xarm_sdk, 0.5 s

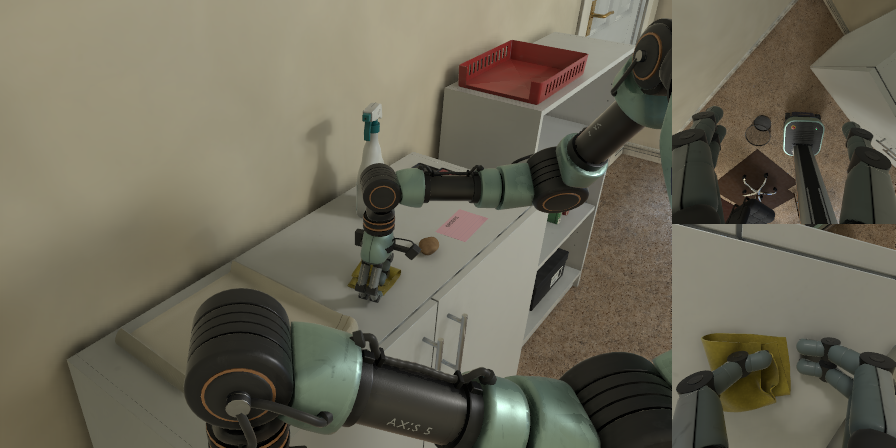R 445 -436 6, -1 -1 -100, 50 87 -1, 24, tips 0 -21 129, 12 20 131, -12 20 131. L 656 236 247, 0 0 -100, 0 -100 0, 126, tips 0 75 145, 12 -74 147, -12 -74 147. Camera 624 555 778, -8 -85 -52, -99 10 0
right.set_servo_cartesian([444.8, -436.3, 6.3, -179.2, 0.1, 150.0])
right.set_gripper_position(163)
right.move_thumb(0.0, -21.2, 129.5)
right.move_index(11.5, 20.1, 130.7)
right.move_middle(-11.5, 20.1, 130.8)
left.set_servo_cartesian([656.5, 236.3, 246.9, -179.8, 0.1, -0.1])
left.set_gripper_position(850)
left.move_thumb(0.0, 75.2, 145.4)
left.move_index(11.5, -74.1, 146.5)
left.move_middle(-11.5, -74.1, 146.5)

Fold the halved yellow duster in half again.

right.set_servo_cartesian([447.5, -432.2, 34.7, -180.7, -0.3, 148.6])
right.set_gripper_position(164)
right.move_thumb(0.0, -21.0, 129.7)
right.move_index(11.5, 20.2, 130.6)
right.move_middle(-11.5, 20.1, 130.7)
left.set_servo_cartesian([656.7, 237.1, 246.6, -179.9, 0.1, -0.1])
